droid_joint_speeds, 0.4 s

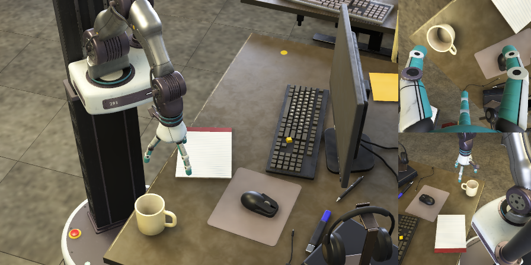R joints -7 33 110 37 -64, 408 46 232, 0 0 -100, 32 95 0, 119, tips 0 -69 123, 59 34 123, -59 34 123. Torso joints 682. Camera 1496 -372 1350, -68 31 -67, 43 90 -2

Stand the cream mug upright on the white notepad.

[0.35, 0.21, 0.04, -0.26, 0.04, 0.00, 0.000, 0.000, 0.000, 0.000, 0.000, 0.000, 0.000, 0.000, 0.000, 0.000]
